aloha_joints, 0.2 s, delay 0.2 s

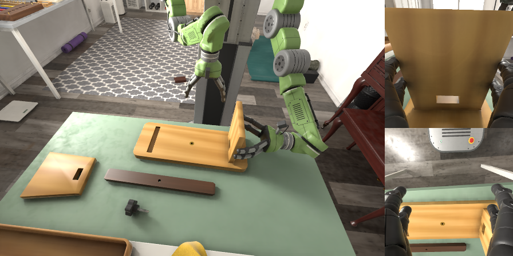R joints -30 -55 84 87 110 159 50, 312 -65 138, 0 0 -100, 0 100 0, 126, tips 18 -74 147, 18 74 147, -18 74 147, -18 -74 147. L joints 17 -1 50 18 132 -133 24, 477 65 102, 1 -100 0, -100 -1 -1, 126, tips 18 80 143, 18 -80 143, -18 -76 145, -18 76 145. Torso joints 724. Base. Camera 893 -55 572, -67 -6 -74, -13 99 4
[0.292, -0.026, 0.867, 0.320, 2.310, -2.314, 0.417, 1.00, 0.018, 0.080, 0.143, 0.018, -0.080, 0.143, -0.018, -0.076, 0.145, -0.018, 0.076, 0.145, -0.523, -0.956, 1.472, 1.521, 1.922, 2.778, 0.875, 1.00, 0.018, -0.074, 0.147, 0.018, 0.074, 0.147, -0.018, 0.074, 0.147, -0.018, -0.074, 0.147, 0.724, 0.000, 0.000, 0.000]

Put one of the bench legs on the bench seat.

[0.292, -0.009, 0.840, 0.314, 2.303, -2.309, 0.397, 1.00, 0.018, 0.045, 0.151, 0.018, -0.024, 0.151, -0.018, -0.019, 0.151, -0.018, 0.017, 0.150, -0.523, -0.956, 1.472, 1.522, 1.923, 2.778, 0.875, 1.00, 0.018, -0.074, 0.147, 0.018, 0.074, 0.147, -0.018, 0.074, 0.147, -0.018, -0.074, 0.147, 0.724, 0.000, 0.000, 0.000]
